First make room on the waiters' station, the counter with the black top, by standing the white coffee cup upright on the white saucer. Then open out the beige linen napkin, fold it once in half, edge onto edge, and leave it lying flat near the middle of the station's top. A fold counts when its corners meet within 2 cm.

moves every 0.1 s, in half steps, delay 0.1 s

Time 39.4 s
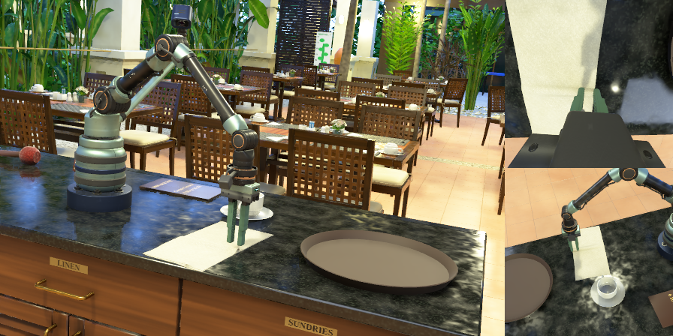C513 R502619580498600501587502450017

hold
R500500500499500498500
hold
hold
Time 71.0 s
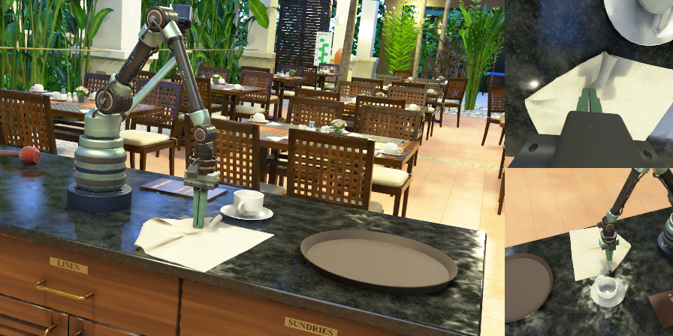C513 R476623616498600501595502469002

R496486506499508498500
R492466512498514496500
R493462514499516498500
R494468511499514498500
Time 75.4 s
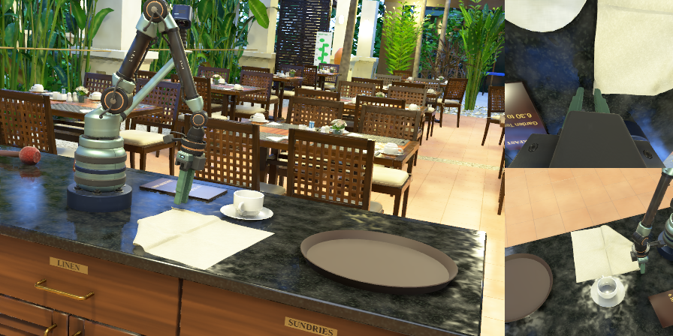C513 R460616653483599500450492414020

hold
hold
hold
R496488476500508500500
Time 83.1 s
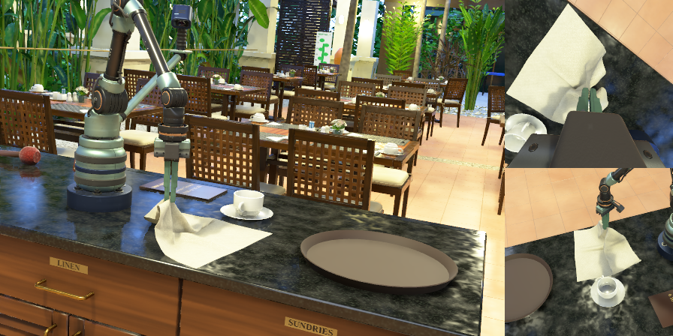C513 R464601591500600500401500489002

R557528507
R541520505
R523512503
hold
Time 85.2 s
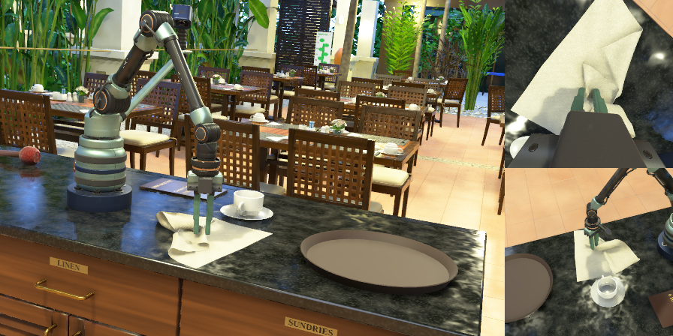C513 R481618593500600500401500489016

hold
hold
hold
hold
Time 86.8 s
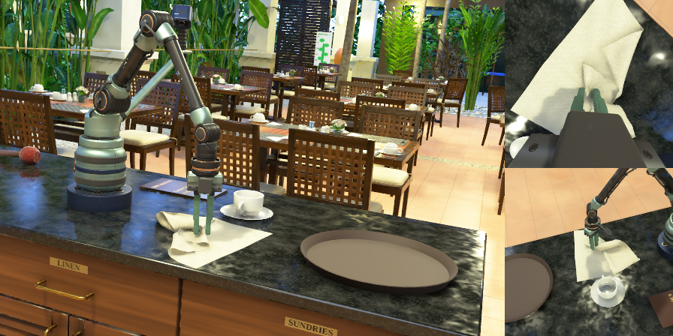C513 R481618593500600500401500489016

hold
hold
hold
hold
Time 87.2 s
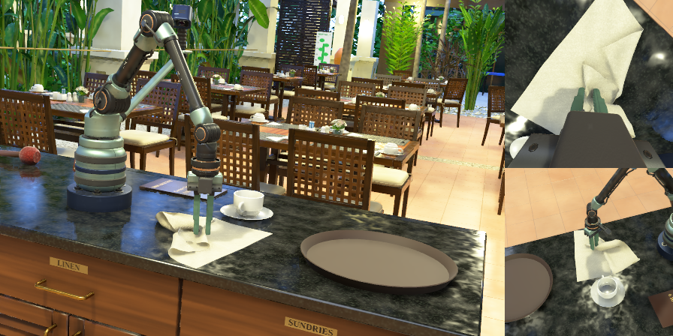C513 R481618593500600500401500489016

hold
hold
hold
hold
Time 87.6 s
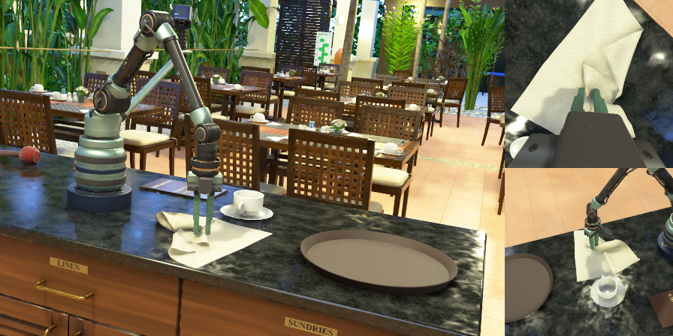C513 R481618593500600500401500489016

hold
hold
hold
hold
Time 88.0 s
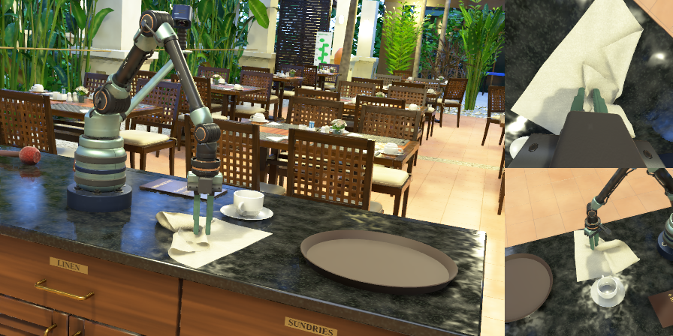C513 R481618593500600500401500489016

hold
hold
hold
hold
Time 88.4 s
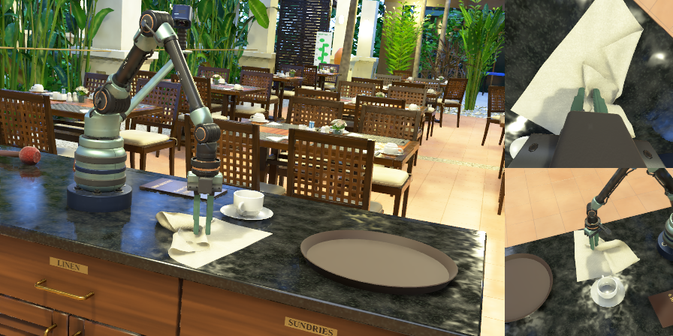C513 R481618593500600500401500489016

hold
hold
hold
hold
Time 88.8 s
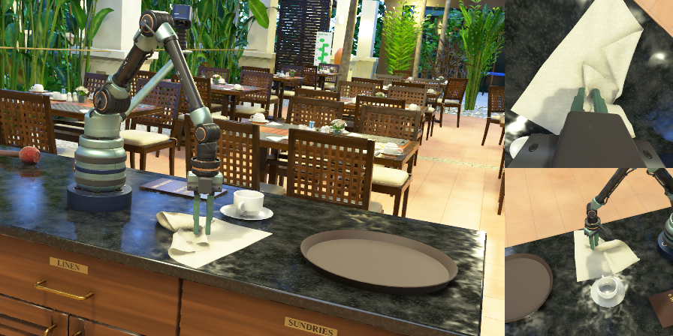C513 R481618593500600500401500489016

hold
hold
hold
hold
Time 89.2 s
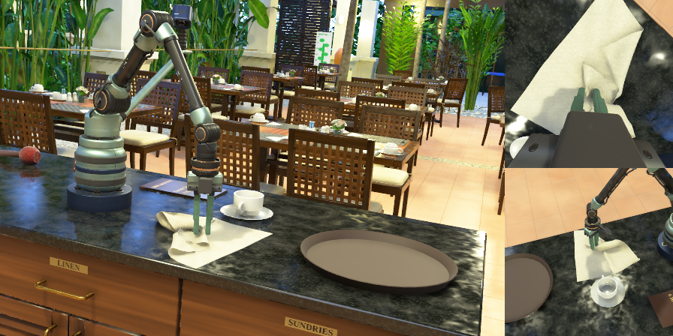C513 R481618593500600500401500489016

hold
hold
hold
hold
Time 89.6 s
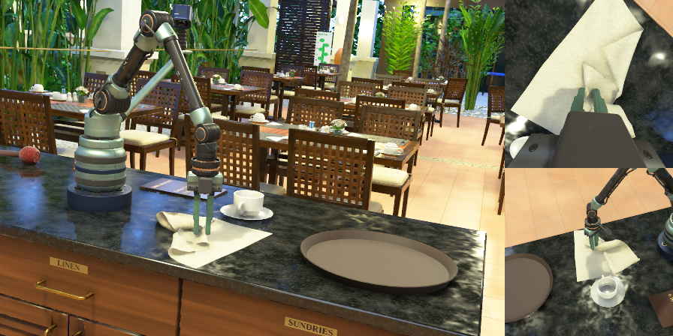C513 R481618593500600500401500489016

hold
hold
R500498500500500500512
R500488500
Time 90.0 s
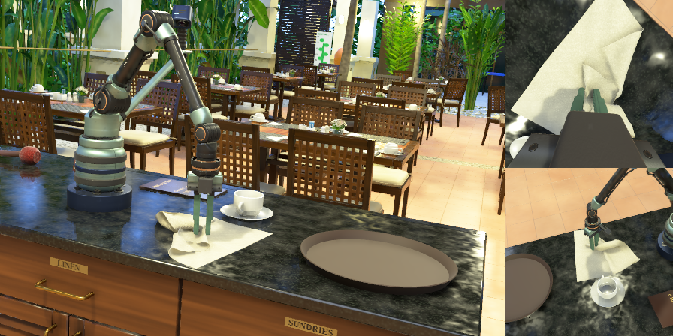C513 R481618593500600500401500489016

R500476500500500500506
R500466500
R500462500
R498476501
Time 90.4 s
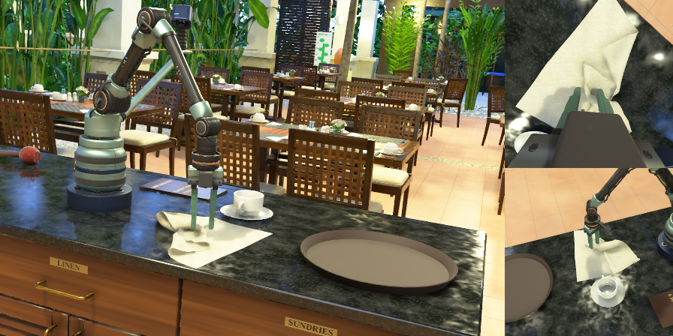C513 R481612593500600500401500489030

R500492500500500500500
hold
hold
R488500498500510500500
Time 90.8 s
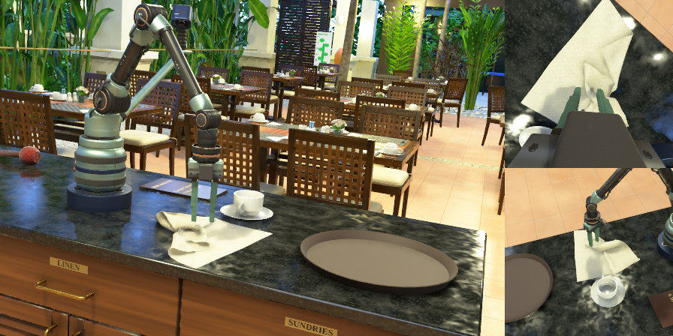C513 R481610593500600500401500489030

R476500495500520500500
R466502490500528500500
R461506490500532500500
R464510491500530500500
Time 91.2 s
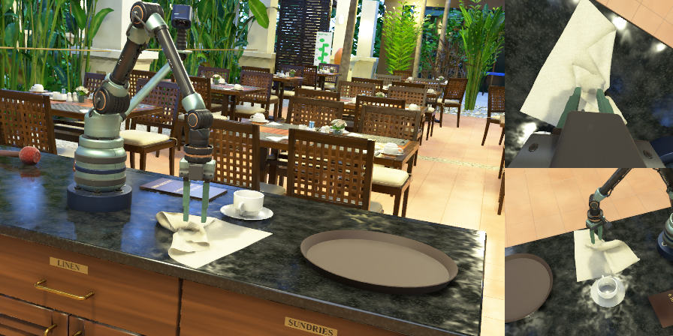C513 R474611591500600500400500509030

R468514492500526500500
R474514494500522500500
R483510496500516500500
R491506499
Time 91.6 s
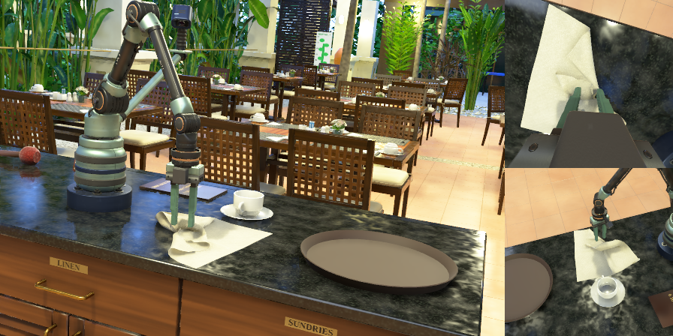C513 R468614590500600500403501525030

hold
R500500500500500500500
hold
R500500500500498500494
R499502498500484500500
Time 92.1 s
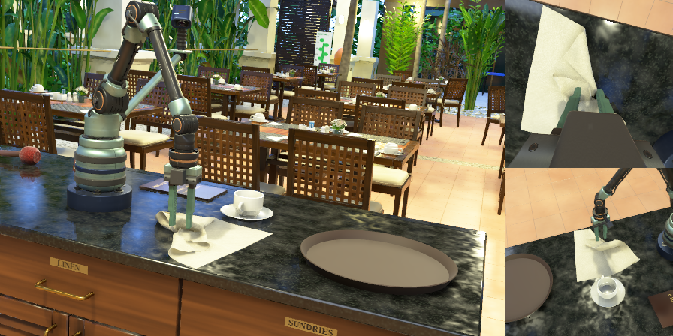C513 R468614590500600500403500525030

R499506498500470500488
R499510498500466500500
R498516501500468500500
R498526501500478500500
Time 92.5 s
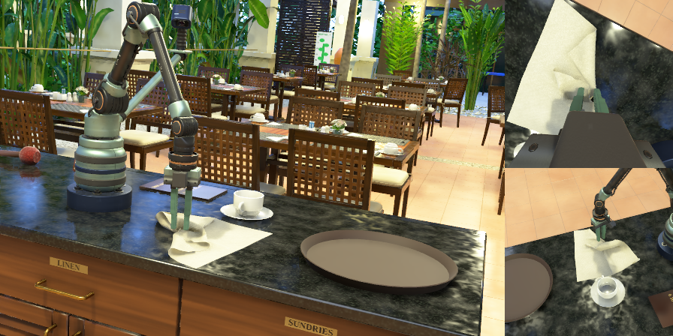C513 R468616590500600500400500502018

R500532500
R500522500
hold
hold
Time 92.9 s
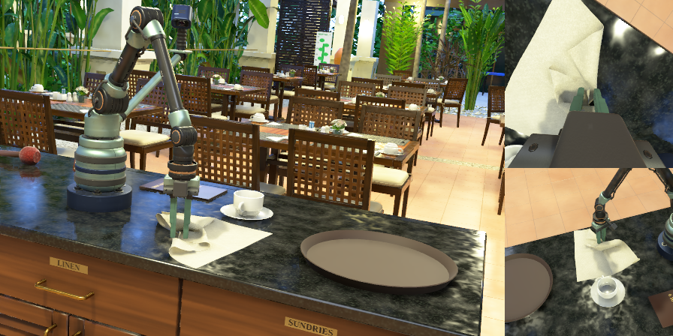C513 R467621590500600500400500498018

R500498500500500500491
R500500500500500500491
R500500500500500500491
R500500500500500500493
hold
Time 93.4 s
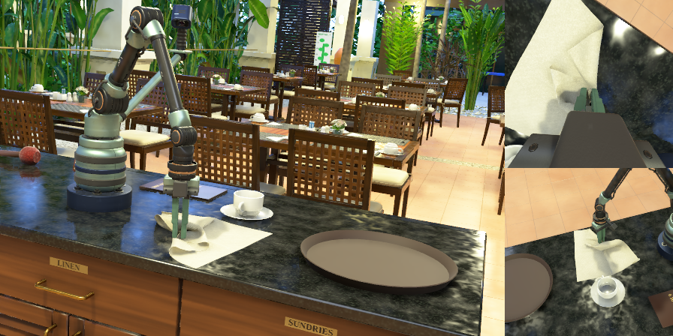C513 R467621590500600500400500498009

hold
R500500500500500500497
hold
R500500500500500500504
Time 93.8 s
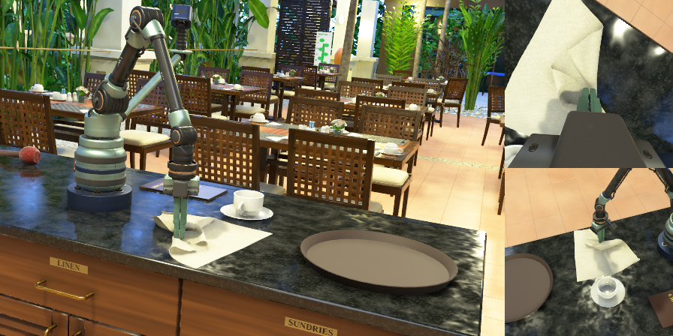C513 R467621590500600500400500498002

hold
hold
hold
hold
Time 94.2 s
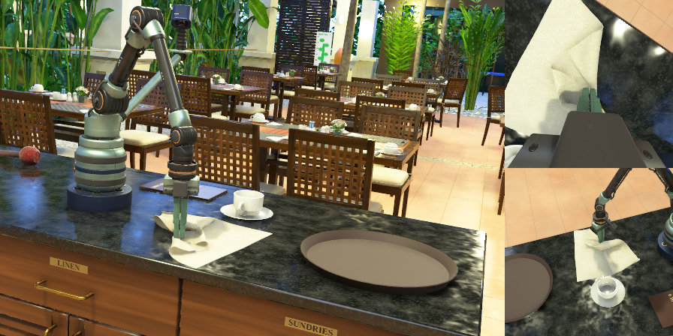C513 R467621590500600500400500498002

R493486499
R487472499
R484468498
R487474499
R491484499
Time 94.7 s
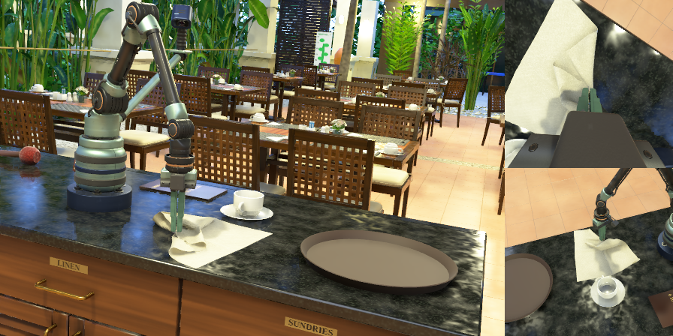C513 R465615589500600499400500498002

hold
R500500500
hold
hold
